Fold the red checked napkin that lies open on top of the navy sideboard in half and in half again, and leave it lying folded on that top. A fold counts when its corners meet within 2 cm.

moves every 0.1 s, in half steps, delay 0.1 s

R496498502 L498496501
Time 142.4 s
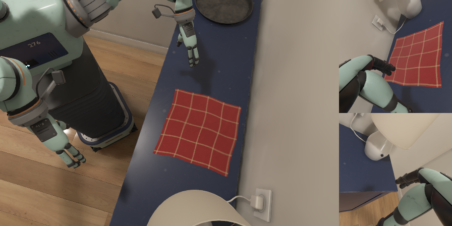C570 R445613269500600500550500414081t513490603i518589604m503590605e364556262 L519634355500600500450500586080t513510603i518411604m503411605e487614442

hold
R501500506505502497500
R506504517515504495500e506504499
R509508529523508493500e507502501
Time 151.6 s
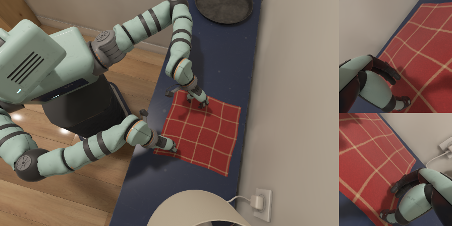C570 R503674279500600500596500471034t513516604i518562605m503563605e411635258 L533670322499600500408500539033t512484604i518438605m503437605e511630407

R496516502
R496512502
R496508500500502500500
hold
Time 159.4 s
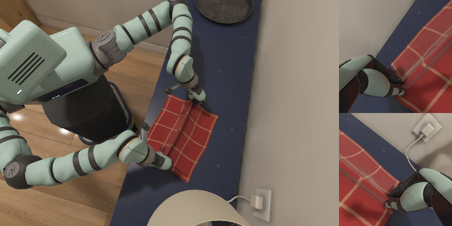C570 R501665264507599508587498450000t514534605i518543606m504539604e406631253 L531667323497600502412496547000t511465605i518458606m503459605e511631408

R430440516504514505500 L463434496508516512500
R428446517503512505500 L459438497507516510500
R429450518503512505500t506542471 L459446497506514508500
R433456518503510505500 L463454498505512506500
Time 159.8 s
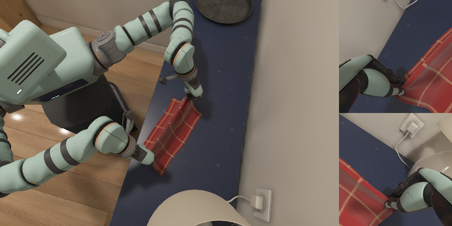C570 R487652267505599509581501441000t514534605i518543606m504539604e397620248 L524653322489599508419487557000t511465605i518458606m503459605e512628404

R441462515503508505500 L465460497505510506500
R452470510504506503500 L470466497503506505500
R460476508504504503500 L475474499503506505500
R472484507 L482482500
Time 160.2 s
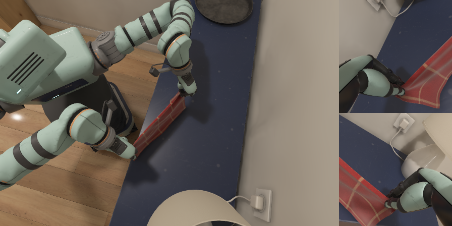C570 R475645271504599511577504436000t514534605i518543606m504538604e389612246 L517645321486598512424481562000t511465605i518458606m503459605e513625399

hold
L496496502
hold
hold
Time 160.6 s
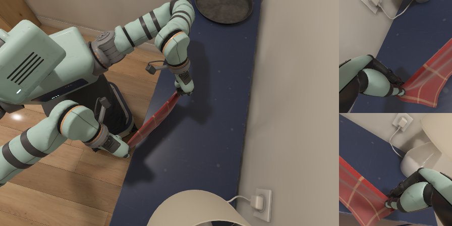C570 R472643272503599511576505436000t514534605i518543606m504538604e387610246 L515643321484598513426480564000t511465605i518458605m503459605e514625398

R497498499 L499498498
R506510490 L509508491501500502500
R521524479 L522522481504502503500
R533536471502500499500 L533536471504502505500
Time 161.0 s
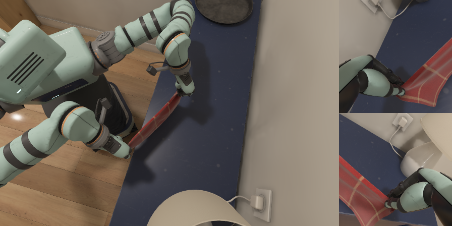C570 R473644271503599511576505436000t514534605i518543606m504538604e388611245 L516644320484598514426479563000t511465605i518458605m503459605e514624398

R540544463504498498500 L541544465505502506500
R542548462504498498500 L542548462505502506500
R541550460504498498500 L544550461504502505500
R542550462 L543550464504502505500
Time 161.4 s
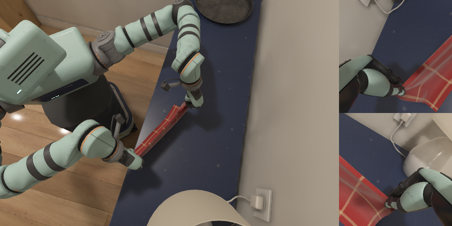C570 R481654263503599514577507437000t514534605i518543606m504538604e393620245 L524653313479596519428472564000t511465605i518458605m503459605e515623392

R542550462502498499500 L543552464505502506500
R542550462502498499500 L543552464504502505500
R540550463503500496500 L541550465504502505500
R534546468503500496500 L535546470504502503500
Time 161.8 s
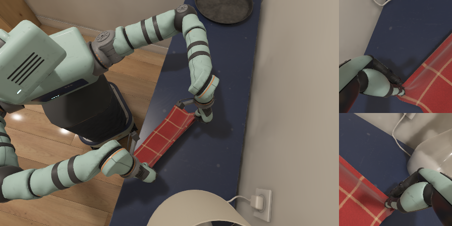C570 R491665255502599517578509438000t514534605i518543606m504538604e399630246 L534665305474594523431465563000t511465605i518458605m503459605e517622383

R527538474 L529538473504500503500
R521528479 L522528481501500502500
R515520484499498498500 L515520486500500500500
R505510493 L508510494500500500500
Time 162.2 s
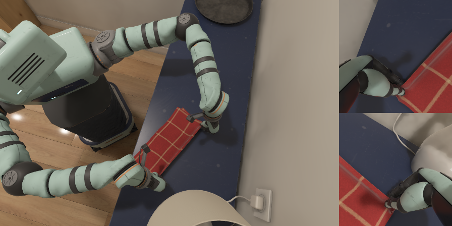C570 R498674249503598518578509438000t514534605i518543606m504538604e404637250 L541674298471592527433461563000t511465605i518458605m503459605e518621374

hold
hold
R496496502
Ri496470481 Lt509456471i495529481m502514491
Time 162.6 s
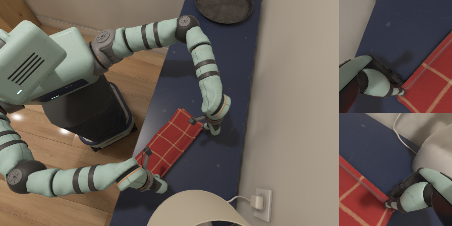C570 R499676248503598518579509439000t514534605i518543606m504538604e405638250 L542676298471592527433461563000t511465605i518458605m503459605e518622373

R499496498t503530483i497480490m500497497 L499496498t506468483i497518490m501506495
R501496497t500504496i499503499m500513501 L501496497t503495496i499495500m500491499
R499496498t499484500i499517500m500519502 L501496497t502516499i500481500m500481500
R499496498t499480500i499520499m501523502 L501496497t502521499i499479499m501483500
